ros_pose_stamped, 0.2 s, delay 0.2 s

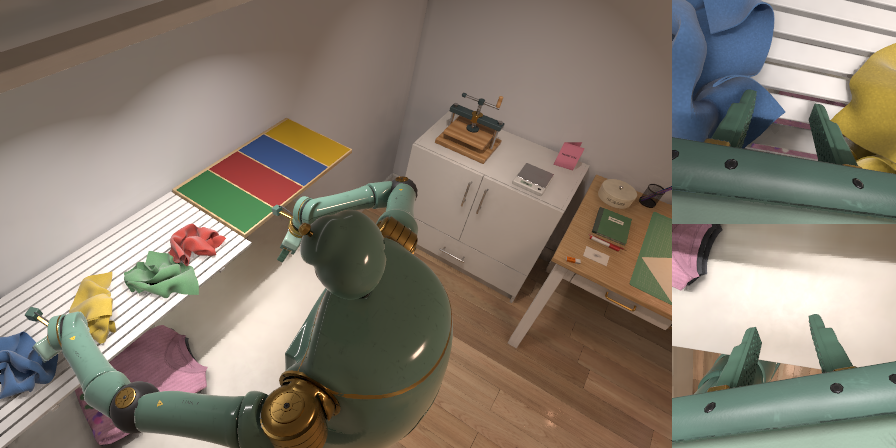R 361 -322 1183, 34 5 -94, 17 -99 0, 49. L 712 231 1178, 59 -5 -81, -18 -98 -7, 55. Base. Camera -129 545 2302, 25 -66 -70, -90 -42 8
right_pose: {position: {x: 0.3606, y: -0.3220, z: 1.1828}, orientation: {x: -0.981, y: -0.084, z: -0.175, w: 0.013}}
right_gripper: {position: 0.0491}
left_pose: {position: {x: 0.7120, y: 0.2306, z: 1.1776}, orientation: {x: -0.945, y: 0.098, z: -0.311, w: 0.003}}
left_gripper: {position: 0.0545}
base: {forward: 0.0000, left: 0.0000, turn_left: 0.000}

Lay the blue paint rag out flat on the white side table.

right_pose: {position: {x: 0.3608, y: -0.3218, z: 1.1827}, orientation: {x: -0.981, y: -0.084, z: -0.175, w: 0.013}}
left_pose: {position: {x: 0.7110, y: 0.2315, z: 1.1751}, orientation: {x: -0.945, y: 0.098, z: -0.311, w: 0.005}}
left_gripper: {position: 0.0516}
base: {forward: 0.0000, left: 0.0001, turn_left: 0.000}
